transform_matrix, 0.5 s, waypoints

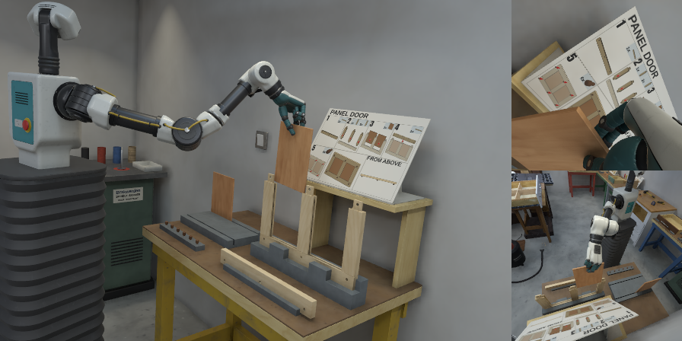R 471 -690 478, -8 -39 -92, 95 -30 4, 2, tips 15 37 125, 24 54 125, 6 54 126, -10 43 56, -22 42 51. Base. Camera -777 -1427 607, 80 57 -19, 59 -80 8
matrix: 0.291 0.953 -0.085 0.471 0.871 -0.300 -0.390 -0.690 -0.397 0.040 -0.917 0.478; gripper: 0.002; thumb: 0.015 0.037 0.125; index: 0.024 0.054 0.125; middle: 0.006 0.054 0.126; ring: -0.010 0.043 0.056; little: -0.022 0.042 0.051
base: 0.000 0.000 0.000

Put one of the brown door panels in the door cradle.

matrix: 0.258 0.962 -0.083 0.471 0.864 -0.269 -0.426 -0.687 -0.433 0.038 -0.901 0.481; gripper: 0.000; thumb: 0.018 0.047 0.122; index: 0.023 0.049 0.123; middle: 0.005 0.050 0.124; ring: -0.010 0.044 0.056; little: -0.022 0.042 0.050
